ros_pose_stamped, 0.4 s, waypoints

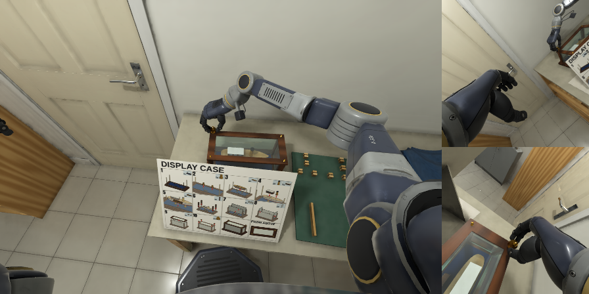R 578 -50 985, -2 4 -100, 21 98 3, 18, tips 15 30 125, 24 63 125, 6 63 125, -10 43 57, -21 42 52. L 377 412 1259, 18 -11 -98, -85 49 -21, 66, tips 15 -6 125, 21 -87 125, 4 -87 125, -12 -88 122, -27 -89 109. Base. Head -9 56. Camera 103 -9 1577, 54 -8 -83, -15 -99 0
right_pose: {position: {x: 0.5776, y: -0.0504, z: 0.9853}, orientation: {x: -0.107, y: -0.994, z: -0.018, w: 0.014}}
right_gripper: {position: 0.0180}
right_thumb: {thumb_x: 0.0154, thumb_y: 0.0298, thumb_z: 0.1246}
right_index: {index_x: 0.0237, index_y: 0.0626, index_z: 0.1253}
right_middle: {middle_x: 0.0064, middle_y: 0.0631, middle_z: 0.1252}
right_ring: {ring_x: -0.0102, ring_y: 0.0430, ring_z: 0.0568}
right_little: {little_x: -0.0214, little_y: 0.0419, little_z: 0.0519}
left_pose: {position: {x: 0.3771, y: 0.4123, z: 1.2591}, orientation: {x: -0.497, y: 0.861, z: -0.091, w: 0.052}}
left_gripper: {position: 0.0659}
left_thumb: {thumb_x: 0.0152, thumb_y: -0.0064, thumb_z: 0.1248}
left_index: {index_x: 0.0215, index_y: -0.0872, index_z: 0.1254}
left_middle: {middle_x: 0.0041, middle_y: -0.0874, middle_z: 0.1254}
left_ring: {ring_x: -0.0124, ring_y: -0.0877, ring_z: 0.1216}
left_little: {little_x: -0.0271, little_y: -0.0887, little_z: 0.1093}
base: {forward: 0.0000, left: 0.0000, turn_left: 0.000}
head: {pan: -0.149, tilt: 0.986}

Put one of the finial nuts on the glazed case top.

right_pose: {position: {x: 0.5771, y: -0.0502, z: 0.9803}, orientation: {x: -0.107, y: -0.994, z: -0.013, w: 0.011}}
right_gripper: {position: 0.0032}
right_thumb: {thumb_x: 0.0162, thumb_y: 0.0378, thumb_z: 0.1227}
right_index: {index_x: 0.0231, index_y: 0.0592, index_z: 0.1243}
right_middle: {middle_x: 0.0063, middle_y: 0.0587, middle_z: 0.1236}
right_ring: {ring_x: -0.0103, ring_y: 0.0430, ring_z: 0.0566}
right_little: {little_x: -0.0214, little_y: 0.0413, little_z: 0.0517}
left_pose: {position: {x: 0.3774, y: 0.4127, z: 1.2589}, orientation: {x: -0.497, y: 0.861, z: -0.094, w: 0.055}}
left_index: {index_x: 0.0215, index_y: -0.0870, index_z: 0.1254}
left_middle: {middle_x: 0.0041, middle_y: -0.0880, middle_z: 0.1253}
left_ring: {ring_x: -0.0121, ring_y: -0.0881, ring_z: 0.1216}
left_little: {little_x: -0.0275, little_y: -0.0897, little_z: 0.1090}
base: {forward: -0.0005, left: -0.0004, turn_left: 0.000}
head: {pan: -0.146, tilt: 0.982}
